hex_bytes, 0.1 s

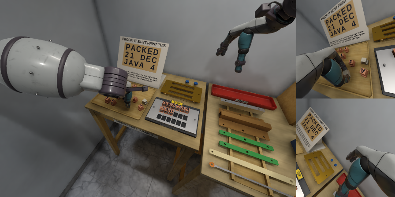R 343 233 459, 0 100 0, -5 0 100, 119, tips 21 -14 152, 30 130 154, 6 130 154. L -105 447 404, 0 100 0, 16 0 -99, 4, tips 22 -41 153, 24 -77 154, 9 -55 86. Base. Head -3 46. Camera 491, 0 72 70, 100 0 0

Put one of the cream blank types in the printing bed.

80080080080080080000080080080080080080080080080080680B79B800800800FFF8017ED80280281A803800800800800800800800800
